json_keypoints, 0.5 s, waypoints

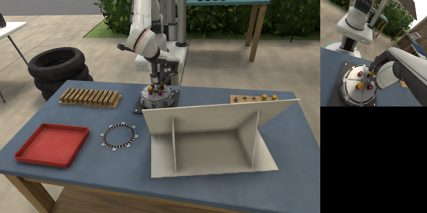R 507 129 103, -2 -1 -100, -93 37 1, 18, tips 21 45 176, 34 84 178, 9 84 177, -14 61 80, -31 60 72. Base. Camera 1304 316 636, -75 -19 -64, -19 98 -7
{"arm": {"points": [509.0, 129.7, 222.6, 524.5, 121.9, 102.4, 489.6, 135.8, 102.8], "thumb": [21.3, 45.1, 176.4], "index": [34.3, 83.7, 178.1], "middle": [9.0, 84.4, 177.3], "ring": [-14.4, 60.7, 79.6], "little": [-31.3, 59.8, 71.9]}, "base": [0.0, 0.0, 0.000]}

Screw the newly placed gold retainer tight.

{"arm": {"points": [508.3, 130.2, 232.4, 526.2, 131.4, 112.2, 488.2, 126.7, 112.6], "thumb": [21.5, 45.7, 176.4], "index": [34.4, 86.9, 178.1], "middle": [9.0, 86.2, 177.3], "ring": [-14.4, 59.7, 81.6], "little": [-30.3, 57.8, 75.4]}, "base": [0.1, 0.6, 0.000]}
